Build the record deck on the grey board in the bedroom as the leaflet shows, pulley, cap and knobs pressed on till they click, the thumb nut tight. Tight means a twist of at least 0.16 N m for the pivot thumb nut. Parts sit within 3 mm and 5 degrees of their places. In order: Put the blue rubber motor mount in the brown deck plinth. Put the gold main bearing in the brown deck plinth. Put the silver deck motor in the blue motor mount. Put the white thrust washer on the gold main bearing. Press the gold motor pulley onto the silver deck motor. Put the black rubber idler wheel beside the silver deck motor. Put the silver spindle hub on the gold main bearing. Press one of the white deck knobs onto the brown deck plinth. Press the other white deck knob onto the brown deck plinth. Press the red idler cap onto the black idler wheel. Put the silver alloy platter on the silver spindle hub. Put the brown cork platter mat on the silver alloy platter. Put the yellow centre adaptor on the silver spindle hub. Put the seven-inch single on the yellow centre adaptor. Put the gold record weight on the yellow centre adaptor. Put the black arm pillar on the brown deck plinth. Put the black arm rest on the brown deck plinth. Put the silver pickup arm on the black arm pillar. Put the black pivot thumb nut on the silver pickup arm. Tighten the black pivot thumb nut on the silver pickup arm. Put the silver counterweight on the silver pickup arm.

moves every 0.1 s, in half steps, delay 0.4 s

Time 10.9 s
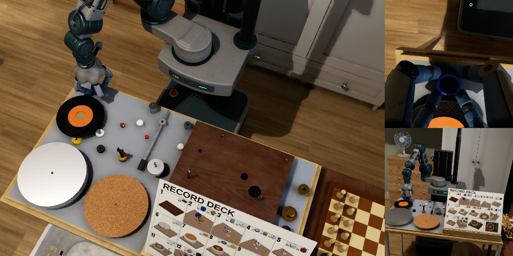C563 R413811452500600500547500412040t500470657i530500657m500529657r471500657e448692486

hold
R503472494i487500495
R508448485
R531450458500504500500
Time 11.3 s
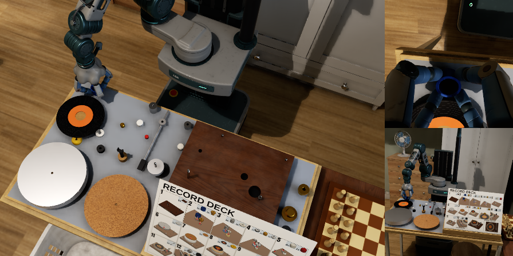C563 R413811452500600500547500412034t500473656i526500656m500526655r473500655e448692486

R551468431500508500500
R562482416502510500500
R566490415500510498500
R570496414500510498500
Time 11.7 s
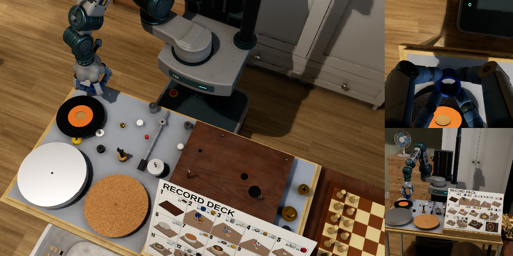C563 R415804450500600500546500411034t500473656i526500656m500526655r473500656e451690488

R574500414500510500500e509506453
R580498417500510500500e515508454
R586494426498512500500
R590494431498512498500
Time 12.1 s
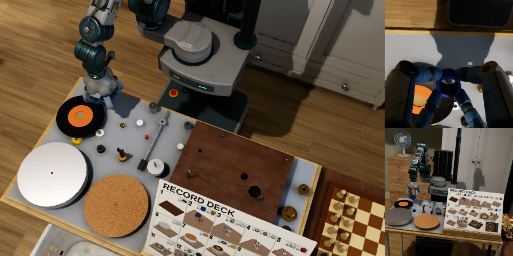C563 R428800432500600500540500408034t500473656i526500656m500526655r473500656e455688482

R591494435500512498500
R590492441500512500500
R591492445498512500500
R595494448498512498500
